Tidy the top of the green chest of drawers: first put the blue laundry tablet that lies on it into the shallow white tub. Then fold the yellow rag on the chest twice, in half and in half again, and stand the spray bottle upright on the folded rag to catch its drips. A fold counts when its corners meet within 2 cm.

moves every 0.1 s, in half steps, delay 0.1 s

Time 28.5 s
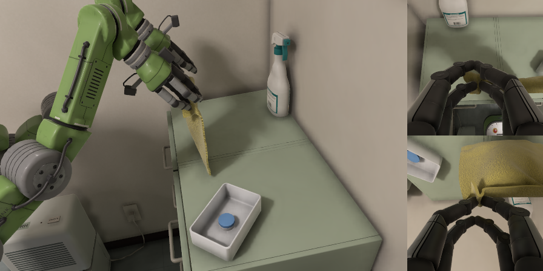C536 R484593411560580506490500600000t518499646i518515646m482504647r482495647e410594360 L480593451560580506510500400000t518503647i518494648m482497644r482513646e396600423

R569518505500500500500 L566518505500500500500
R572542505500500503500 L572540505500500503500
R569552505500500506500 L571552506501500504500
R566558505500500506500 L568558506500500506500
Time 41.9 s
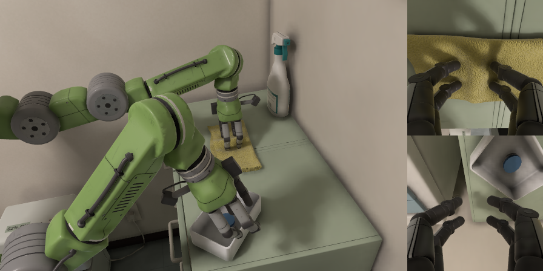C536 R505619344542591505489500599037t518474647i518526647m482526646r482474647e420609320 L505647438500600501510501401042t518529646i518470646m482470646r482531646e430589419

Lt500496500i500505500m500504500r500496500
Lt500496500i500505500m500504500
Lt500496500i500505500m500504500r500496500
Lt500496500i500504500m500504500
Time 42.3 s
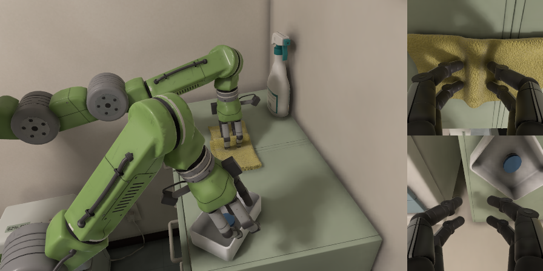C536 R505619344542591505489500599037t518474647i518526647m482526646r482474647e420609320 L505647438500600501510501401033t518524646i518475646m482474646r482527646e430590419

Lt500496500i500504500m500504500r500497500
Lt500496500i500504500m500504500r500497500
Lt500496501i500504501m500504501r500497501
Lt500496501i500504501m500504501r500497501
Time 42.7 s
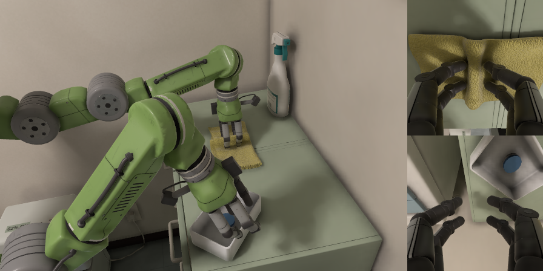C536 R505619344542591505489500599037t518474647i518526647m482526646r482474647e420608320 L505647438500600501510501401024t518520646i518479646m482478646r482523646e430590419

Lt500495500i500505500m500504500r500496501
Lt500494500i500506500m500505500r500496501
Lt500494500i500506500m500505500r500495500
Lt500494500i500505500m500505500r500495500
